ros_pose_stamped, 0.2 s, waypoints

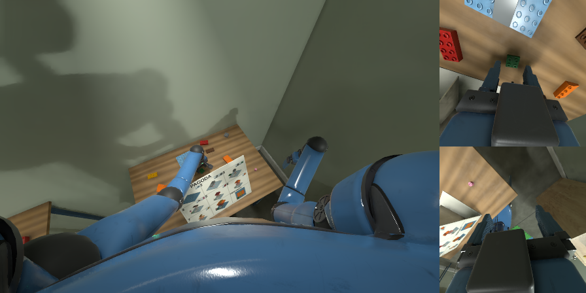R 371 -461 984, 0 0 -100, -25 -97 0, 94. L 514 57 809, -1 0 -100, 60 -80 -1, 50. Base. Camera 98 -10 1734, 52 -7 -85, -14 -99 0
right_pose: {position: {x: 0.3706, y: -0.4608, z: 0.9841}, orientation: {x: -0.992, y: 0.128, z: 0.000, w: 0.001}}
right_gripper: {position: 0.0940}
left_pose: {position: {x: 0.5138, y: 0.0573, z: 0.8086}, orientation: {x: -0.949, y: -0.315, z: 0.003, w: 0.002}}
left_gripper: {position: 0.0503}
base: {forward: 0.0000, left: 0.0000, turn_left: 0.000}

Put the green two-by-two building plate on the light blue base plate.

right_pose: {position: {x: 0.3707, y: -0.4608, z: 0.9840}, orientation: {x: -0.992, y: 0.128, z: -0.001, w: 0.001}}
left_pose: {position: {x: 0.5139, y: 0.0573, z: 0.7992}, orientation: {x: -0.949, y: -0.316, z: 0.002, w: 0.002}}
left_gripper: {position: 0.0463}
